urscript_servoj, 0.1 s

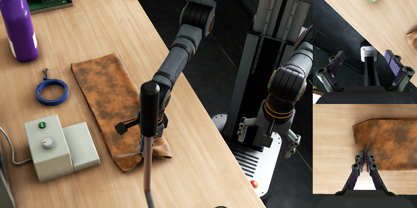R joints 41 0 53 -4 -89 45, 631 -229 47, 7 -7 -99, -71 -71 0, 7. L joints 46 -18 69 -14 -116 7, 600 84 204, 0 0 -100, 0 -100 0, 106. Torso joints 883. Camera 1313 58 1103, -61 -23 -75, -39 92 3
servoj([0.7089, -0.0081, 0.9172, -0.0782, -1.5509, 0.7903]) # right
rq_move(238) # right
servoj([0.8052, -0.3061, 1.2055, -0.2357, -2.0209, 0.1199]) # left
rq_move(0) # left
set_torso([0.883])

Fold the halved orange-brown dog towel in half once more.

servoj([0.6698, 0.0127, 1.0364, -0.0492, -1.6266, 0.7750]) # right
rq_move(245) # right
servoj([0.8038, -0.3068, 1.2083, -0.2369, -2.0219, 0.1194]) # left
